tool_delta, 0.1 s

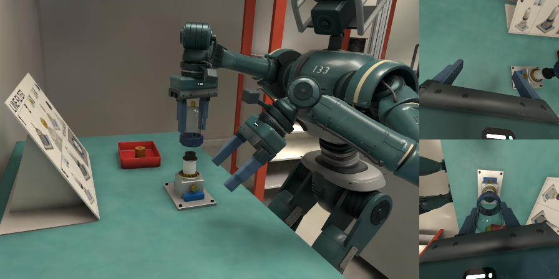R -30 219 788, -1 100 0, -77 0 -64, 49. L 45 255 610, -67 73 -12, -18 0 98, 110. Base. Camera 405, 2 30 95, 100 -6 0

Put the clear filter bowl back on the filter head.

R501501515500500449490 L500500500 B500500500
